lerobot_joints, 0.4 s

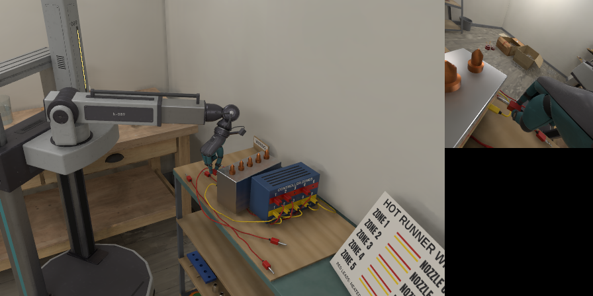R joints -27 87 147 -28 -112 143, 592 170 970, 13 -7 -99, -47 -88 0, 0, tips 15 41 121, 15 65 123, 7 33 71, -8 28 64, -17 31 56. Torso joints 704. Base. Camera 1206 -1182 1884, -35 80 -48, 92 40 1
{"j1.pos": -27.4, "j2.pos": 86.6, "j3.pos": 146.9, "j4.pos": -28.2, "j5.pos": -112.4, "j6.pos": 143.2, "grip.pos": 0, "thumb_x.pos": 15.0, "thumb_y.pos": 41.3, "thumb_z.pos": 120.9, "index_x.pos": 15.3, "index_y.pos": 65.2, "index_z.pos": 122.6, "middle_x.pos": 6.9, "middle_y.pos": 32.7, "middle_z.pos": 71.2, "ring_x.pos": -7.5, "ring_y.pos": 28.3, "ring_z.pos": 63.8, "little_x.pos": -16.6, "little_y.pos": 30.6, "little_z.pos": 56.2, "t1.pos": 703.6, "forward.pos": 0.0, "left.pos": 0.0, "turn_left.pos": 0.0}

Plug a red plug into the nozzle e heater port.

{"j1.pos": -27.0, "j2.pos": 86.6, "j3.pos": 150.5, "j4.pos": -28.4, "j5.pos": -112.3, "j6.pos": 142.8, "grip.pos": 0, "thumb_x.pos": 21.6, "thumb_y.pos": 79.5, "thumb_z.pos": 94.6, "index_x.pos": 24.2, "index_y.pos": 21.1, "index_z.pos": 100.5, "middle_x.pos": 6.9, "middle_y.pos": 32.6, "middle_z.pos": 70.9, "ring_x.pos": -7.7, "ring_y.pos": 28.5, "ring_z.pos": 62.2, "little_x.pos": -16.1, "little_y.pos": 30.6, "little_z.pos": 56.9, "t1.pos": 703.6, "forward.pos": -0.1, "left.pos": 0.0, "turn_left.pos": 0.0}
